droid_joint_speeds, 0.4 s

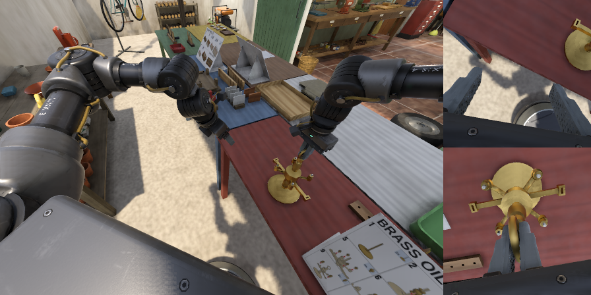R joints 111 9 -121 87 -63 22 -149, 569 -113 256, 0 0 -100, 69 73 0, 8. L joints 95 40 -92 121 -70 -18 -43, 544 181 273, 42 -25 -87, -51 -86 0, 84. Torso joints 858. Base. Camera 123 28 711, 62 24 -75, 36 -93 0

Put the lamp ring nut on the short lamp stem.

[-0.04, 0.00, -0.01, -0.01, 0.02, -0.04, 0.00, 1.00, 0.00, 0.00, 0.00, 0.00, 0.00, 0.00, 0.00, 0.24, 0.000, 0.000, 0.000, 0.000]
